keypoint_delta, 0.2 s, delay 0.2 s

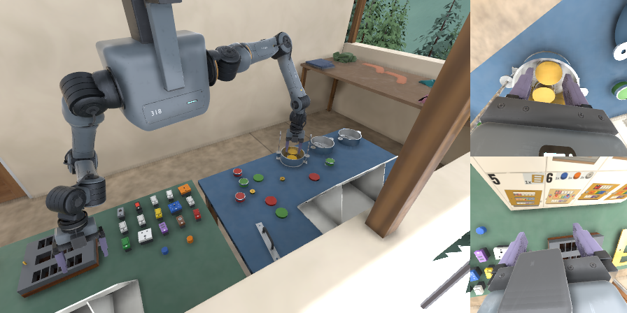R -467 653 371, -4 97 -24, -80 -18 -57, 94. L 312 777 1084, 0 100 0, 97 0 -24, 59. Base. Camera 835, -2 60 80, 100 3 0

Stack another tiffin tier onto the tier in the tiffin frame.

R500500500 L521451514499499500499499500
